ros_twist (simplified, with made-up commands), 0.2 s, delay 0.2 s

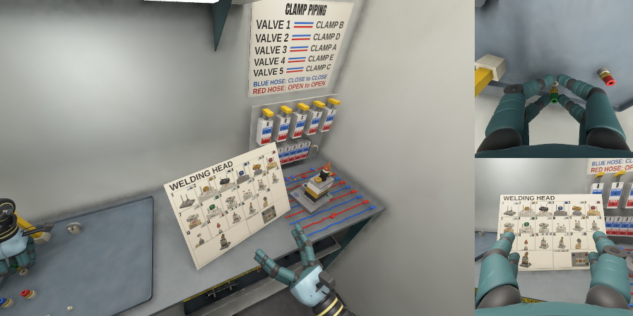R 357 -64 1011, 77 64 7, 64 -77 0, 112, tips 19 -66 131, 19 66 131, -19 66 131, -19 -66 131. L 227 691 902, -19 18 -97, -67 -74 -1, 2, tips 19 12 129, 19 -6 128, -19 -12 130, -19 14 130. Base. Camera 136 16 1467, 77 12 -62, 16 -99 0

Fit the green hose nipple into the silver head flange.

right_twist: {linear: {x: 0.000, y: 0.000, z: 0.000}, angular: {x: 0.00, y: 0.00, z: 0.00}}
right_gripper: {position: 0.112}
right_thumb: {thumb_x: 0.000, thumb_y: 0.000, thumb_z: 0.000}
right_index: {index_x: 0.000, index_y: 0.000, index_z: 0.000}
right_middle: {middle_x: 0.000, middle_y: 0.000, middle_z: 0.000}
right_ring: {ring_x: 0.000, ring_y: 0.000, ring_z: 0.000}
left_twist: {linear: {x: 0.000, y: 0.000, z: 0.006}, angular: {x: 0.00, y: 0.00, z: 0.00}}
left_gripper: {position: 0.002}
left_thumb: {thumb_x: 0.000, thumb_y: 0.000, thumb_z: 0.000}
left_index: {index_x: 0.000, index_y: 0.000, index_z: 0.000}
left_middle: {middle_x: 0.000, middle_y: 0.000, middle_z: 0.000}
left_ring: {ring_x: 0.000, ring_y: 0.000, ring_z: 0.000}
cmd_vel: {linear: {x: 0.000, y: 0.000}, angular: {z: 0.00}}
